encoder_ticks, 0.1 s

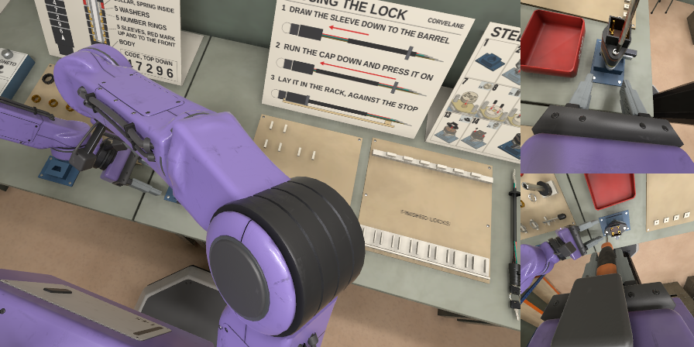R joints 143 0 59 95 -12 -79 89, 393 71 233, 1 1 -100, 2 -100 -1, 31. L joints 128 41 14 124 42 -24 45, 392 112 33, 6 -76 -64, -100 -8 0, 50. Torso joints 707. Base. Camera 218 -217 787, 34 13 -93, 34 -94 0
3674,2045,2725,3130,1916,1145,3065,31,3509,2514,2204,3461,2523,1771,2557,50,707,0,0,2048

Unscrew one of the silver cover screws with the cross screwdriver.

3574,2092,2808,3127,1821,1067,2735,0,3508,2513,2205,3460,2523,1770,2558,50,708,0,0,2048
